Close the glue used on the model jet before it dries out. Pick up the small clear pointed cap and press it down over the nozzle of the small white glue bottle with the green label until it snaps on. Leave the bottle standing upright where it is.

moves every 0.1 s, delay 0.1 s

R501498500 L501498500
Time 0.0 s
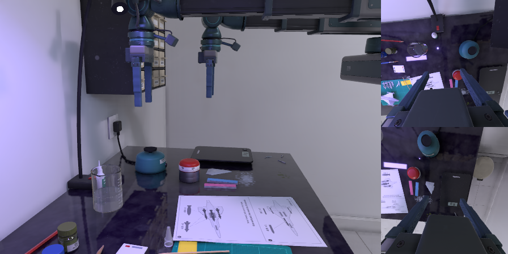C512 R519528497500600500515500599080e544465498 L471528445500600500514500599080e496465441

R501500500 L501500500
R501506500e499508500 L501506500e499508500
R501513500e500515500 L501513500e500515500
R501520500e500519500 L501520500e500519500
R501525500e500522500 L501525500e500522500
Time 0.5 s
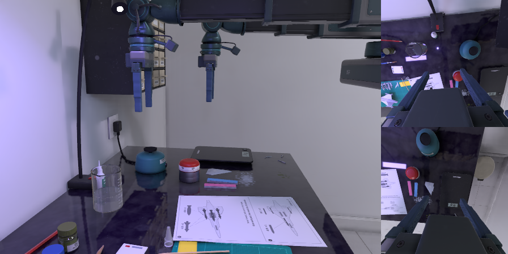C512 R519532497500600500515500599080e544468498 L471532445500600500514500599080e496468441

R501527500e499522500 L501526500e499522500
R501526500e499522500 L501526500e499522500
R501526500e499521500 L501526500e499521500
R501526500e499521500 L501526500e499521500
R501527500e499522500 L501526500e499522500
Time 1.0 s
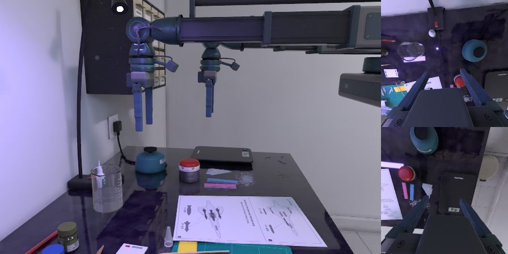C512 R519545497500600500515500599080e544481498 L472545445500600500514500599080e496481441

R501526500e499522500 L501526500e499522500
R501525500e499521500 L501525500e499521500
R501522500e499522500 L501521500e499522500
R500515500e499516500 L500514500e499516500
L500505500
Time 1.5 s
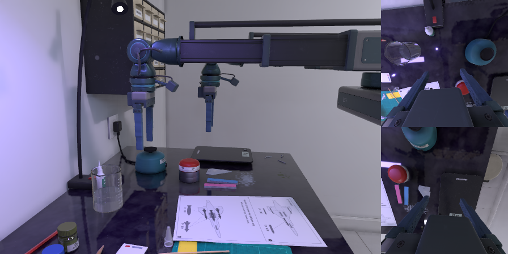C512 R519557497500600500515500599080e544493498 L472557445500600500514500599080e496493441

L501498500
hold
hold
hold
R501498500500500501500 L502498498
R500498501500500502500 L503498496500500501497
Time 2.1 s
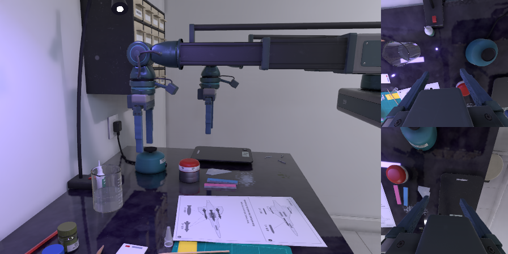C512 R518558497500600500515500599080e544495498 L471558445500600500514500599080e496495441

R499498501501500504500 L504498492500500502500
R498498502501500505500 L505498487500500502493
R498497502501500507500 L507498482501500503500
R497496503501500509500 L509498479501500504496
R497495504501500510500 L511497476500500504500
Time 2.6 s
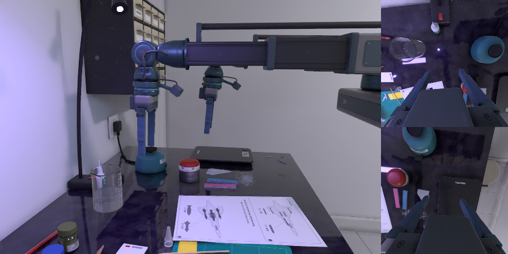C512 R517557498490600502515500599080e548495498 L474558438496600501514500599069e500495436

R496494505502500511500 L512497473500500504495
R494492504502500513500 L512497470501500505500
R494490504502500514500 L513497468501500506494
R495489505502500514500 L513496466500500506500
R495487505502500514500 L514496465500500506494
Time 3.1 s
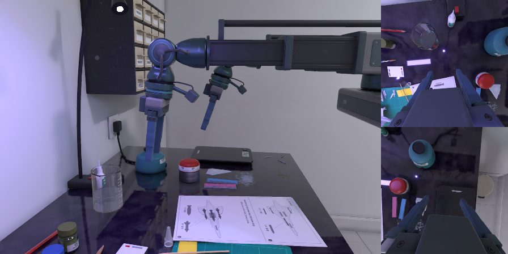C512 R514554501468594505515500599080e559495498 L480557422487599502514500599058e512495422

R496485505502500515500 L515496465501500506500
R497483504502500515500 L515496465501500506495
R498482504502500515500 L514496465500500505500
R499482505502500514500 L513496467500500505495
R500482505502500513500 L512495470501500505500
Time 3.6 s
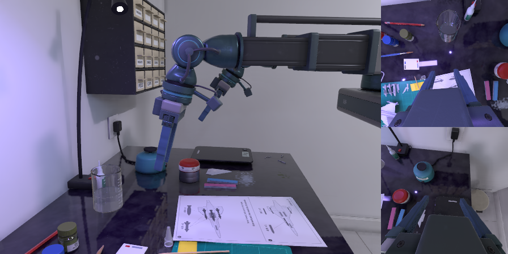C512 R512546503443582508515500599080e572495499 L487556402476597503514500599042e526495404

R501482504502500512500 L511495472501500505497
R501483504501500511500 L510496475500500505500
R501484503501500510500 L510496478500500504500
R502486503501500508500 L509496482500500503500
R502488502501500506500 L507496486500500502497
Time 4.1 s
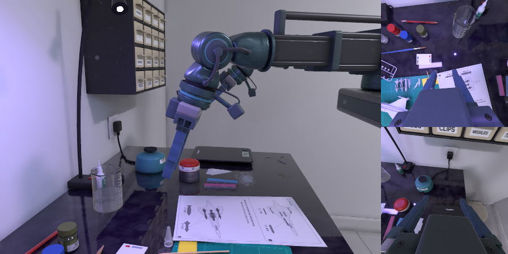C512 R512538505428568511515500599080e582495499 L493555388468595505514500599039e536495391

R502492501501500504500 L505497490
R502495500500500503500 L503498494500500501500
R501496501
R501498501
hold
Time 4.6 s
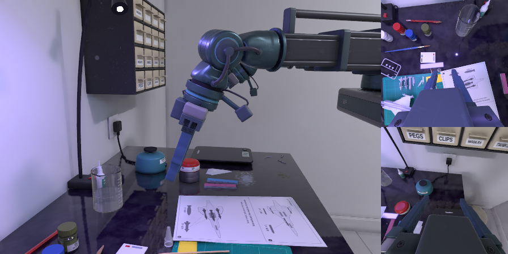C512 R512535505424564511515500599080e585495500 L494554384466594505515500599036e539495387

hold
hold
hold
R502499500 L502498500
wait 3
L500498497
L499498494
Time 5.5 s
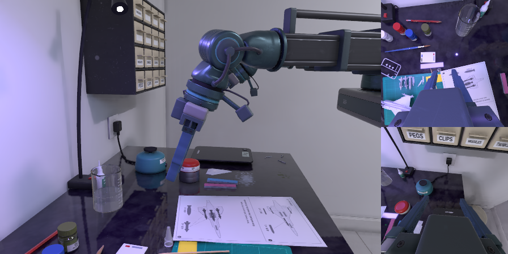C512 R513535505424564511515500599080e585495499 L494554384466594505515500599036e540495387

L497498490
L496498488
L497498489
L498498491
hold
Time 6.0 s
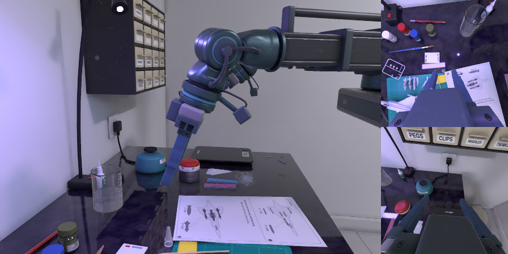C512 R513535505424564511515500599080e585495499 L492554379466594505515500599036e537495383

hold
R501498501
hold
R501499501 L501499500
R501504500e500505500 L501503500e500505500
R501511500e500512499 L501511500e501512501
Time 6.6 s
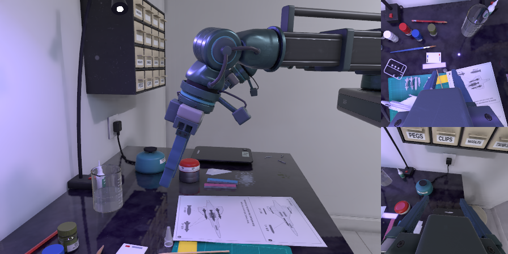C512 R513535505424564511515500599080e585495500 L492554378466594505515500599036e537495382

R501519500e500519500 L501518500e500519501
R501524500e498522500 L501524501e498522501
R501527500e497522500 L501526501e497522501
R501525501e498522500 L500526500e497522500
R501523501e499522500 L501525500e499522500
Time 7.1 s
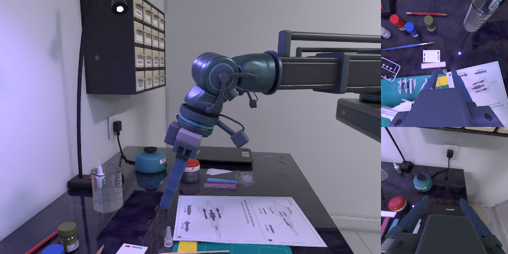C512 R513547505425566511515500599080e585505500 L492566378467594505515500599036e536505382

R501523500e500521500 L501524500e500521500
R501520500e501521499 L501521500e502521500
R501512500e503517499 L501514500e504517500
hold
hold
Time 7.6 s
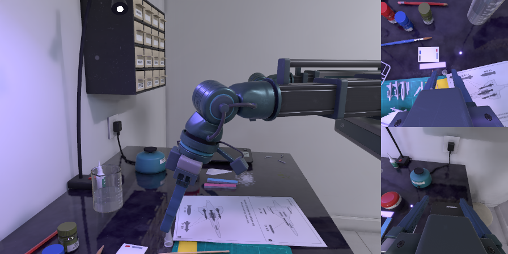C512 R513557505424564511515500599080e585517500 L492576378466594505515500599036e537517382

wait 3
R501499501
R501500501 L501499500
L501500500
R501501500 L501501500
R501501500 L501501500
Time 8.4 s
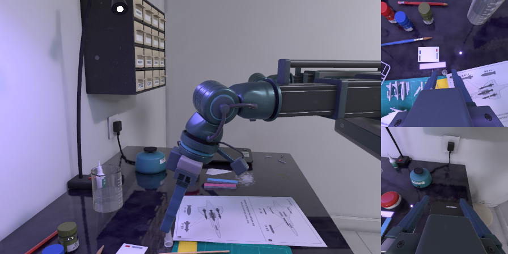C512 R513557505424564511515500599080e585517500 L492576378466594505515500599036e537517382

R501501500 L501501501
R501502500 L501501501
R501503500 L501502500
R501503500 L501503500
R501503500 L500503500
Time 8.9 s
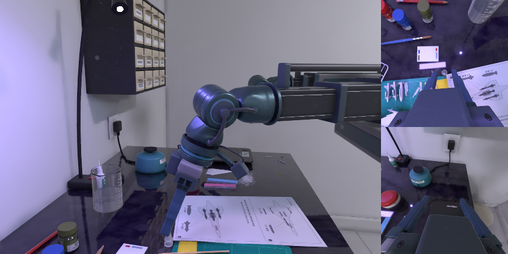C512 R513559505424564511515500599080e585518500 L492578378466594505515500599036e537518382

R501503501 L500503501
R501503501 L501503501
R501504500 L501503500
R501504500 L501503500
R501504500 L501503500
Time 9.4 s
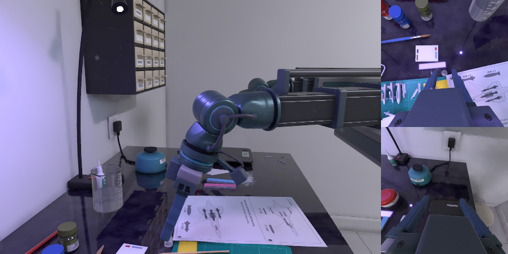C512 R513562505424564511515500599080e585521500 L492581378466594505515500599036e537521382

R501503501 L501503500
R501503501 L501503500
R501504500 L501503500
R501504500 L501503500
R501503500 L501503501
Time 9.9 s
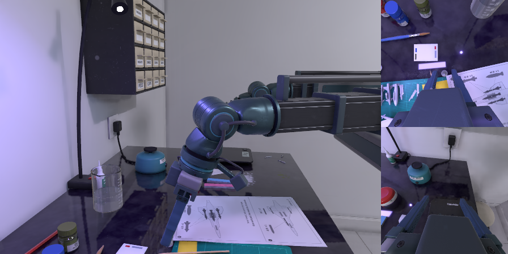C512 R513564505424564511515500599080e585524500 L492583377466594505515500599036e537524382

R501502500 L501502501
R501502500 L501501500
R501502501 L501501500
R501501501 L500501500
R501501500
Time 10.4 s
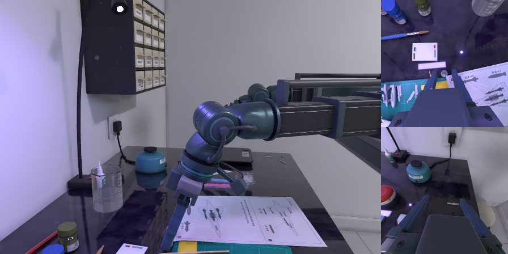C512 R513566505424564511515500599080e585526500 L492585378466594505515500599036e537526382

L501500500
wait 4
L501498501500500500494
hold
hold
hold
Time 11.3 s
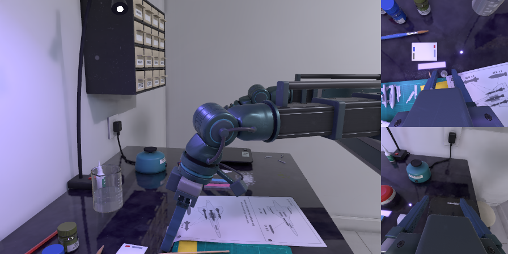C512 R513567505424564511515500599080e585526500 L492586378466594505515500599036e537526382

L501498500500500500494
hold
L501498500500500500494
hold
L500498500500500500494
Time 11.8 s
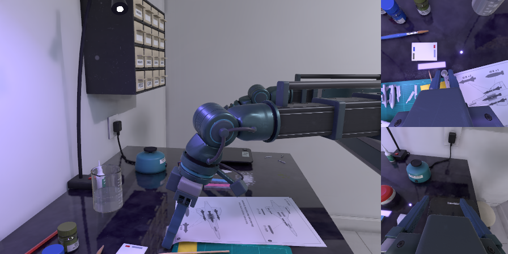C512 R513567505424564511515500599080e585526500 L492586378466594505515500599019e537526382

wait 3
L501498500500500500494
hold
hold
R501496501 L501496501
R501490501e500491500 L501489501e501491501
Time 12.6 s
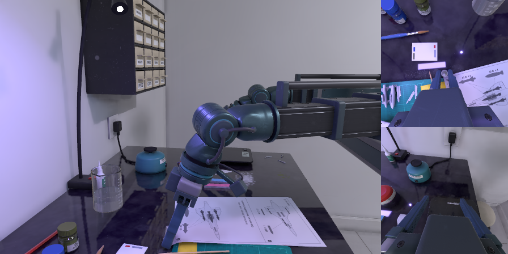C512 R513566505424564511515500599080e585526500 L492586377466594505515499599017e537526381

R501482500e500483499 L501481500e501483501
R501477500e500479499 L501477500e501479501
R501478500e500480500 L501478500e501480501
R501485500e500486500 L501484501e501486501
hold
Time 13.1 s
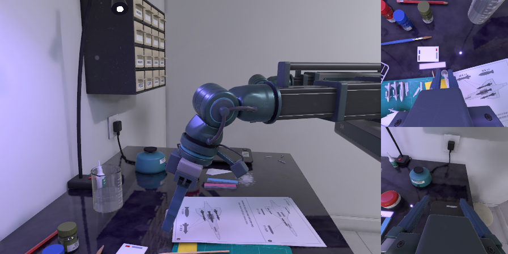C512 R513557505424564511515500599080e586518500 L492576378466594505515500599017e537518382

hold
R500499501
R501495501e500497500 L501495500e501497501
R501488500e500490500 L501488500e501490500
R501480500e500483499 L501480500e501483500
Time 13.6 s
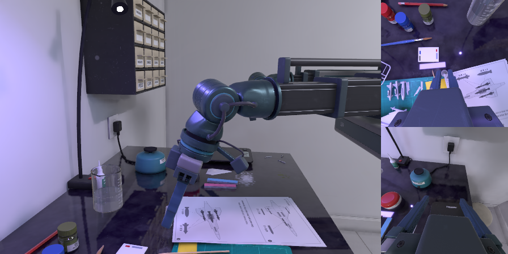C512 R513556505424564511515500599080e585516500 L492575378466594505515500599017e537516382

R501474500e501479499 L501473500e503479500
R501471500e503478499 L501470500e505478500
R501471500e503478500 L501470500e504478501
R501474501e501479500 L501472500e502479501
R501477501e499478500 L501475500e499478501
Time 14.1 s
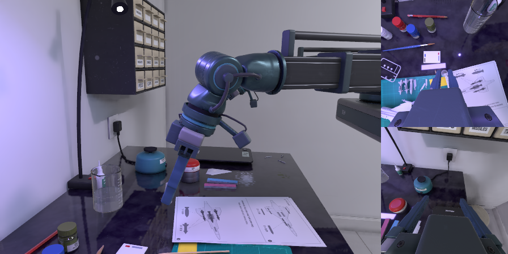C512 R513544505423563511515500599080e586505499 L492564378465593506515499599017e538505381

R501483500e497482500 L501481501e497482501
R501492500
hold
hold
hold
